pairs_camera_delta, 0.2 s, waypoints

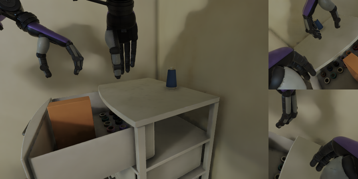R -75 -86 590, 4 96 27, -11 -26 96, 89, tips 27 24 218, 37 140 219, 7 140 219, -22 140 212, -48 144 191. L -372 -93 669, 5 96 27, -92 15 -35, 102, tips 26 -18 218, 37 -146 220, 7 -146 219, -22 -147 213, -49 -150 191. Camera 1418, -5 -96 -28

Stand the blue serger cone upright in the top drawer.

R: position x=+49 y=-18 z=+13 rotation rx=+0.7 ry=+4.4 rz=+0.7 grip=-2 thumb thumb_x=+0 thumb_y=+2 thumb_z=+0 index index_x=+0 index_y=-1 index_z=+0 middle middle_x=+0 middle_y=+1 middle_z=+0 ring ring_x=+0 ring_y=+0 ring_z=+0 little little_x=+0 little_y=-1 little_z=+0 | L: position x=-1 y=+1 z=+0 rotation rx=+0.0 ry=+0.0 rz=+0.0 grip=+1 thumb thumb_x=+0 thumb_y=+0 thumb_z=+0 index index_x=+0 index_y=+0 index_z=+0 middle middle_x=+1 middle_y=-1 middle_z=+0 ring ring_x=+0 ring_y=+0 ring_z=+0 little little_x=+0 little_y=+0 little_z=+0
